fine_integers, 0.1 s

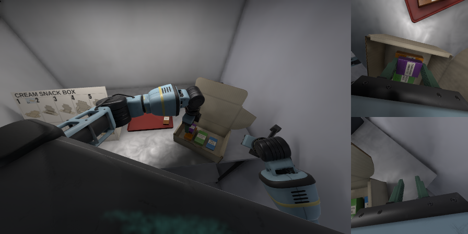R 498 -244 81, 57 -12 -81, -20 -98 0, 30. L 512 66 75, -1 0 -100, 98 -20 -1, 59. Base. Head 18 50. Camera 129 23 603, 61 20 -76, 31 -95 0
49842,-24415,8118,29141,-2924,9442,3028,51212,6561,7514,-24295,-19821,43,5926,0,0,0,3125,8710

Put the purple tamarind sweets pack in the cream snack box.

49853,-24383,8163,29139,-2919,9456,3028,51171,6654,4714,-24319,-19842,-85,7326,0,18,0,3115,8713
